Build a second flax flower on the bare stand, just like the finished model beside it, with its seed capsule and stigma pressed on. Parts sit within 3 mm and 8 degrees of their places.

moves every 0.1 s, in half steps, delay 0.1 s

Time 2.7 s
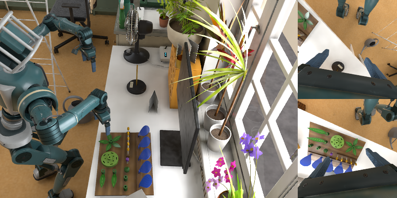C546 R459787478500600500443500582110e420719414 L430768575500600500443500582110e372726621

hold
B505501498
B517505494
B532509488
B544512483
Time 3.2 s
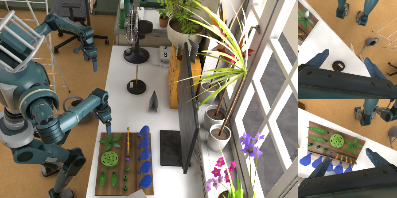C546 R461787480500600500444500583110e421719416 L433767577501600501444500583110e375726623

B551513480
B551513480
B543511483
B530508488
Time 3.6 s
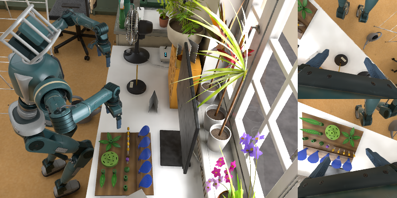C546 R474787491499600500449500586110e430719428 L452768589500600500449500586110e395726638

B515504494
hold
hold
B500500500
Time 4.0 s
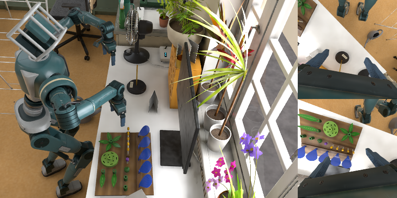C546 R478787493499600500450500587110e433719433 L457768592500600500450500587110e404726643

B503501499
B505501498
B505501498
B506502498
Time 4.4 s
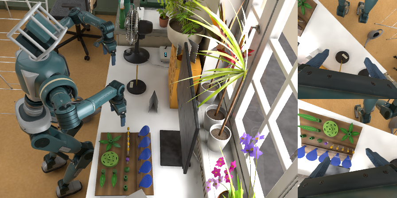C546 R478787493499600500450500587110e434719433 L457768592500600500450500587110e404726644

B507502498
B507502497
B507502497
B508502497
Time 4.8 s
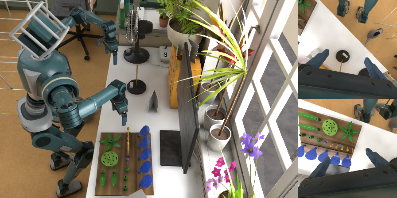C546 R480787495499600500451500587110e435719435 L460768594500600500451500587110e407726645

B509502497
B509503496
B509503496
B510503496
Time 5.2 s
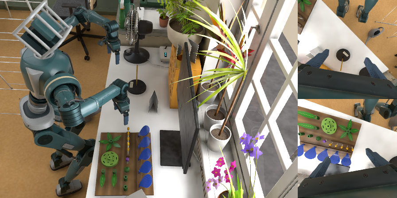C546 R482787496499600500452500588110e436719437 L463768595500600500452500588110e411726648

B510502496
B510503496
B510503496
B511503496
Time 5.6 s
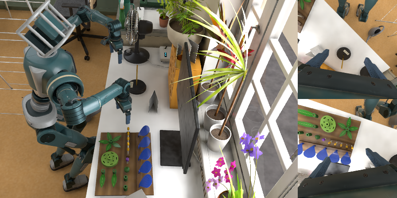C546 R485787498499600500453500588110e438719439 L467768597500600500453500588110e415726650

B511503496
B510503496
B509502496
B509502497
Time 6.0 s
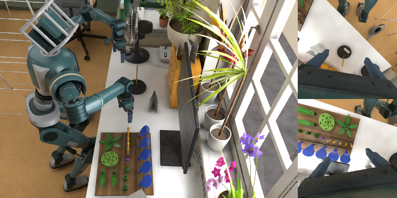C546 R487787500499600500454500589110e440719442 L471768599500600500454500589110e420726653

B509502497
B509503497
B509503496
B508502497
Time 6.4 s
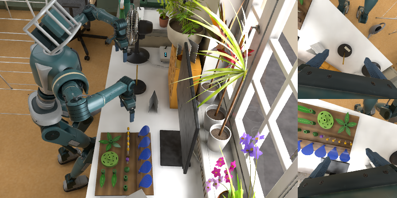C546 R490787501499600500455500589110e442719444 L474768601500600500455500589110e424726655

B507502497
B506502498
B505501498
B505501498
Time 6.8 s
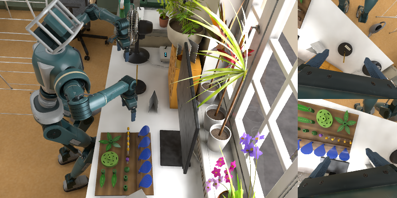C546 R492787503499600500456500590110e444719446 L477768603500600500456500590110e427726657

B504501498
B503501499
hold
B502500499
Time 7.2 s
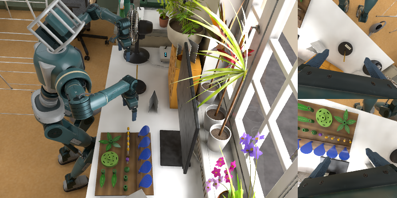C546 R493787503499600500456500590110e445719447 L479768603500600500456500590110e429726658

hold
hold
hold
hold
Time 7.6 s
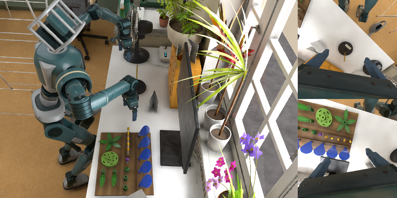C546 R493787503499600500456500590110e445719447 L479768603500600500456500590110e430726658

hold
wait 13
R500500500500500500460 L500500500500500500460
R500500497500502500460 L498502501499500498460
R500502493502504499460 L497504502496498498460
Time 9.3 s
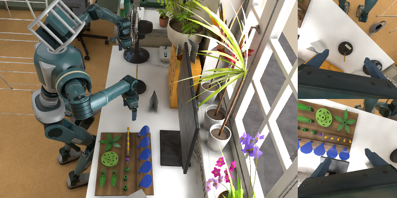C546 R493787503499600500456500590105e445719447 L479768603500600500456500590110e430726658

R498504487502508496460 L496506505493496498460
R498506481501512494460 L496508505489494496460
R499506476502516493460 L495512506487492492460
R502508469504520492462 L493514508483492490460
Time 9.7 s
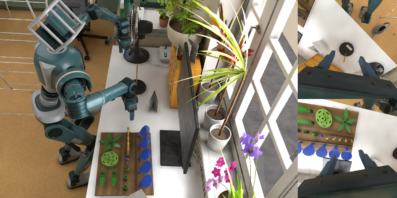C546 R493788500502600501463500593064e441718446 L478769604504600494453507588070e428728662

R500510460503524490500 L490518510479490488460
R496512455502528489500 L490520513478488487460
R494514452502530486500 L492524516476488485464
R496516451502530486500 L493526518475486484500
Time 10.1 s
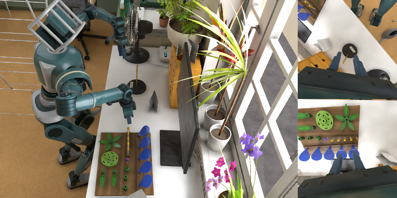C546 R493790492509600502479500598033e431715446 L477773606512597481449523583038e421734672

R496518451502530486500 L490524517474486482500
R497518450499532486500 L489524518476486481500
R497516450499532486500e461496504 L488522517476486481500
R496516448498532487500e463508498 L489522516476486481500
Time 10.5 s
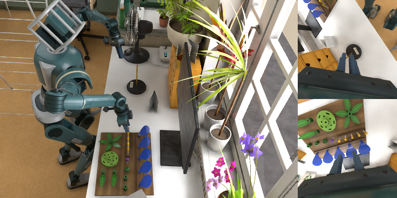C546 R491795480522598499506500600031e419712447 L474779611530588464445547569011e408744683

R496516448498532487500 L489520516477486480500
R497516450496532485500 L489520518477486480500
R496514448495532486500 L488520521479488478500
R495516446495532486500 L488520521478488477500
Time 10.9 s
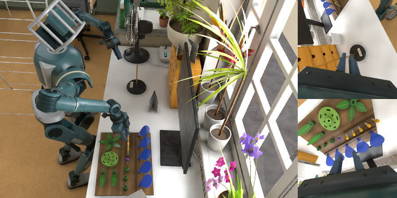C546 R490798468531595491530499595031e412712448 L472784615548574453447567553011e393753690

R494520445493532488500 L490518520478486477500
R493524448493532488500 L492520519480486477500
R492530446493532488500 L493520518482486476500
R491540444490530487500 L492520519482486476500
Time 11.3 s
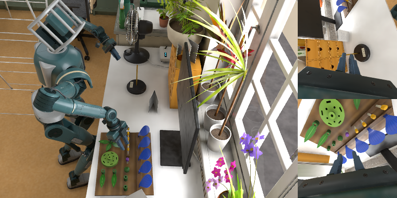C546 R489803456537591478552499585031e410711448 L470788619564556448457583536011e376760692

R491552442490530487500e507546472 L489518518482486476500
R495560446492528489500 L489516516483488478500
R496560455492522493500 L491514514486490481500
R496554465492518493500 L492512516490490483500
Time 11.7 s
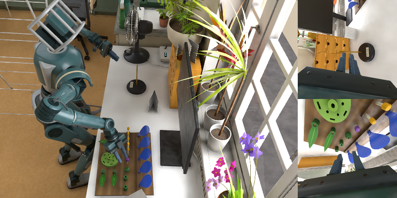C546 R487815444538586465569499572031e412720443 L467792623578537449469593521011e363764692

R496544471494514495500 L494510515492492486500
R496534478495510496500 L496508511493494488500
R496526485496508498500 L497506510496496491500
R497516490 L496504505
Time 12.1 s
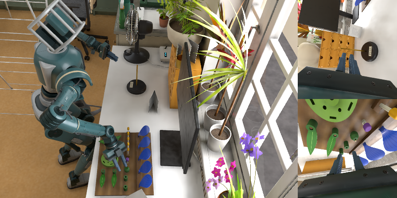C546 R486824438537583458576499565031e416728439 L466794625584526452478597513011e357768690

R498506494 L500500503499498498500
hold
R500500500
hold
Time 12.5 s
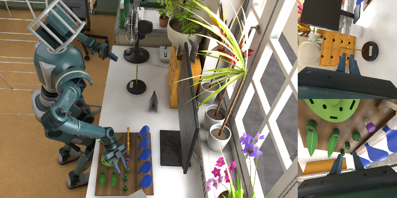C546 R486825437537582457576500564031e417729439 L466794626585524452479597512011e355770689

hold
R502502499
R503506498
R505512496
R508518494
R510526490e512522493
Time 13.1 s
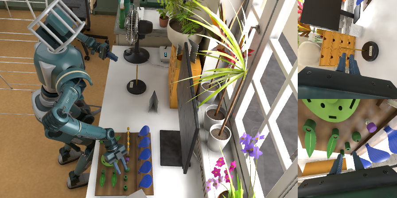C546 R487827437537582457576500564031e418730439 L466794626585524452479597512011e355770689

R512532486500502500500
R513534490
R512532493
R510528493
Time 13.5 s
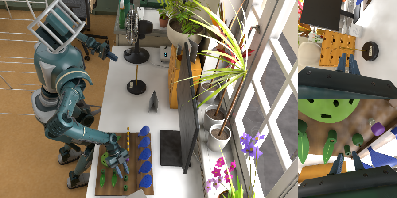C546 R489834434536582456577500564031e422735437 L466794626585524452479597512011e355770689

R508522491
R508516494
R505510496
R502504499
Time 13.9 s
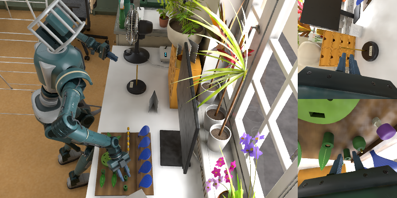C546 R491839433537582456577500564031e427738437 L466794626585524452479597512011e355770689

hold
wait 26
R500500500500500500495
hold
R500500500500500500495
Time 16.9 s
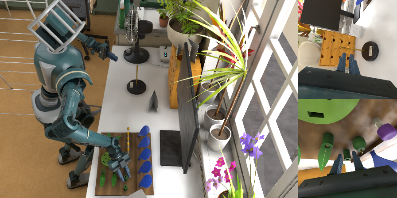C546 R491839433537582456577500564026e427738437 L466794626585524452479597512011e355770689

hold
R500500500500500500495
hold
hold
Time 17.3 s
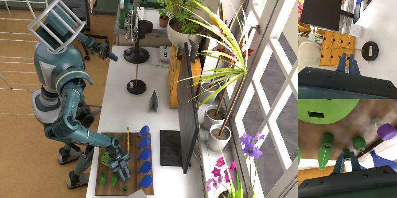C546 R491839433537582456577500564019e427738437 L466794626585524452479597512011e355770689

hold
R500494500500500500495
R501486502
R501476502
R503466500
R501452502
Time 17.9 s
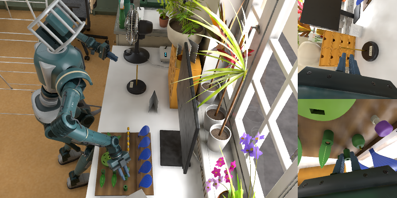C546 R491836433536582456577500564019e426736437 L466794626585524452479597512011e355770689

R501440502e463470508
R502426506500498500500
R505418514500494500500
R512422533500488500500
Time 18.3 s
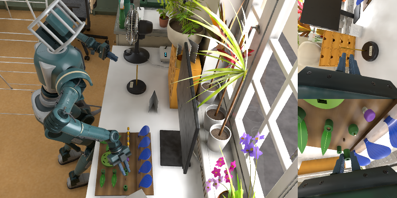C546 R492823434537582457577499564019e419729439 L466794626585524452479597512011e355770689

R518432554500484500500
R523446570500480500500e494488505
R525458584499476498500
R527468590499474498500
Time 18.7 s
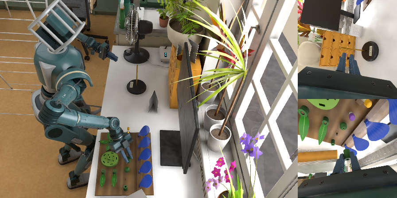C546 R495808445541582461569500573019e415723442 L466794626585524452479597512011e355770689

R529470593500472500500
R532468593501472502500
R533466590500472500500
R529468588502472499500e543526490
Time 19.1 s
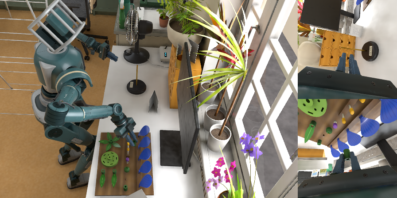C546 R502800465549582470552500585019e421724441 L466794626585524452479597512011e355770689

R525472586502474499500
R523472588500474500500
R521476592500472500500
R517476592500472500500 L500500500
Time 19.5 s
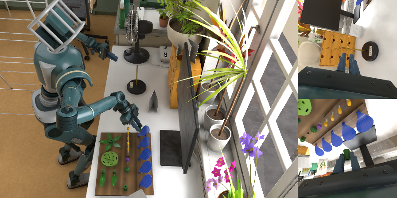C546 R508794484554582481534500594019e432730439 L466794626585524452479597512011e355769689

R511474592500472500500
R511476594500472500500
R510482597500472500500
R510484597502472499500
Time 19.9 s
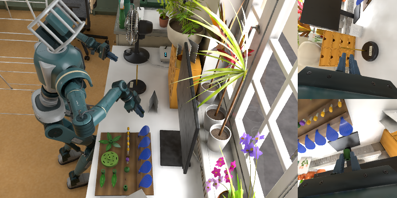C546 R511788505556582493513500599019e449741441 L466794626585524452479597512011e355770689

R510484597502472499500
R506482598500472500500
R501484599500472500500
R498486601500472500500
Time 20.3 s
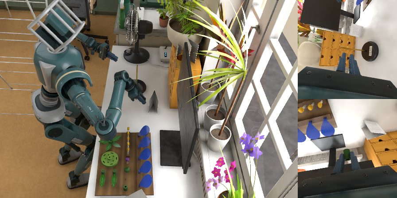C546 R513784526556582505491499600019e470761452 L466794626585524452479597512011e355770689

R497488602500470500500
R494492602500470500500e557514580
R492496603502472499500e548498574
R490498600502472499500
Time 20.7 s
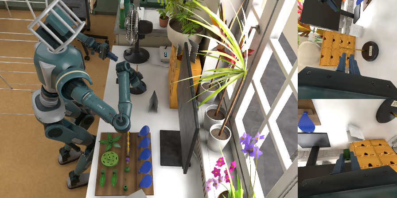C546 R512782548554583517470500595019e486770472 L466794626585524452479597512011e355770689

R487498600500472500500
R485496596500472500500
R483494600502472499500
R483494600503472500500
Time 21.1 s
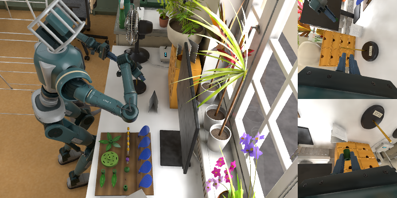C546 R510781571549583528450500587019e494771489 L466794626585524452479597512011e355770689

R483496598501472502500
R483496598500472500500
R481494599502472499500
R479496596502474499500e501500574
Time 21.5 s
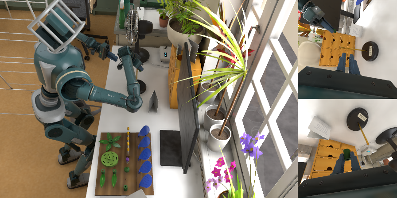C546 R506780592542583538433500574019e497770507 L466794626585524452479597512011e355770689

R481500584500476500500
R483512570501480502500
R486522555503484500500
R493530530502490499500
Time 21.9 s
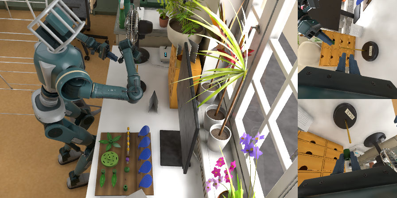C546 R502781612534583545421500561019e497770521 L466794626585524452479597512011e355769689

R499534508
R500528500
R500516500
R500508500
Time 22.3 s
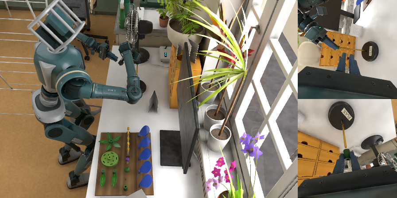C546 R501787616533582547418500558019e496773522 L466794626585524452479597512011e355769689

hold
hold
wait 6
R499500498
R499500496
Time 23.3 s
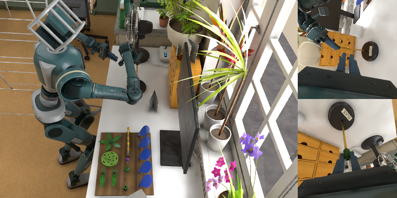C546 R501788616533582547418500558019e496773522 L466794626585524452479597512011e355769689

R501500494
R502504496
R502506499
R502506499
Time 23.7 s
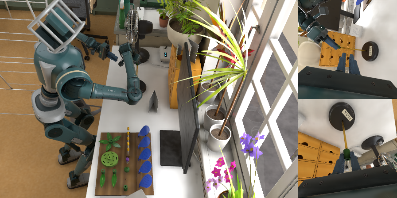C546 R501789615533582547418500558019e496774521 L466794626585524452479597512011e355769689

R502506499
R500508500
R500510500
R500500500
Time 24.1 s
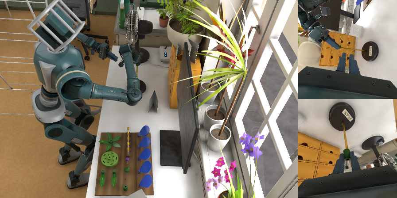C546 R501789615533582547418500558019e496774520 L466794626585524452479597512011e355769689

hold
hold
hold
hold
hold
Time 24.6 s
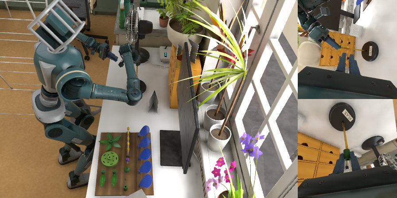C546 R501789615533582547418500558019e496774521 L466794626585524452479597512011e355769689

R500498500
R500496500
R498496501
R497498502
hold
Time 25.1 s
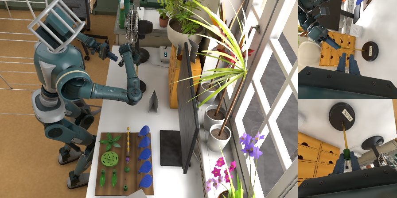C546 R501789615533582547418500558019e496774521 L466794626585524452479597512011e355769689

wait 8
R501500502
hold
hold
hold
R500502500
R501504502
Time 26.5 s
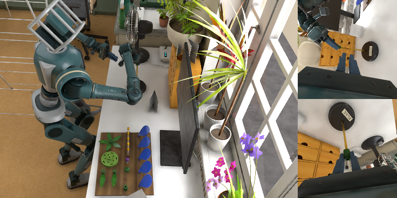C546 R501789615533582547418500558019e496774521 L466794626585524452479597512011e355769689

R501506502
R500506500
R498506501
R498506501
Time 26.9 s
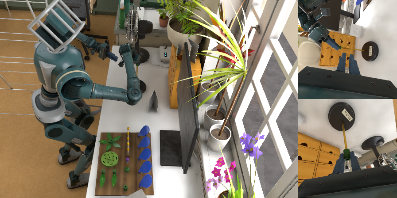C546 R501790615533582547418500558019e496774521 L466794626585524452479597512011e355769689

R500506503
R501508502
R500512500
R500498500
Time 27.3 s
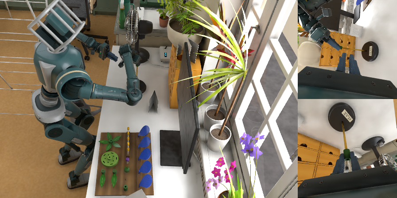C546 R501791615533582547418500558019e496775521 L466794626585524452479597512011e355769689

hold
hold
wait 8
R500502500
R500506500
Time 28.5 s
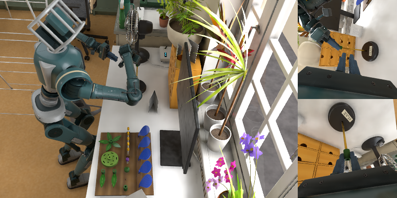C546 R501791615533582547418500558019e496774521 L466794626585524452479597512011e355769689

R500512500
R499516498
R499522498
R499528498
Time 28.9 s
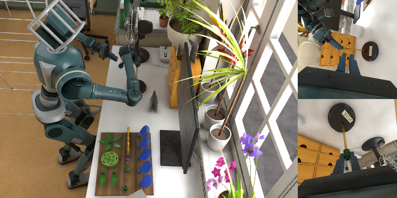C546 R501793615533582547418500558019e496776520 L466794626585524452479597512011e355769689

R500532500
R500534500
R503534500
R504532499
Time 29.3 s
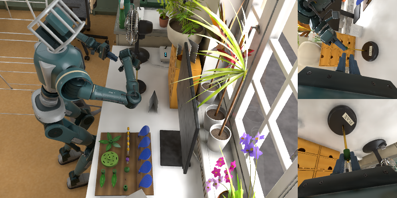C546 R501799615533582547418500558019e495779519 L466794626585524452479597512011e355769689

R502532499
R502530499
R500526500
R500522500
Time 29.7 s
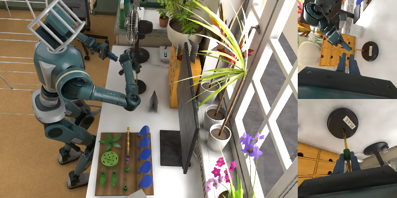C546 R501807615533582547418500558019e494782517 L466794626585524452479597512011e355769689

R500516500
R500510500
hold
R498502501
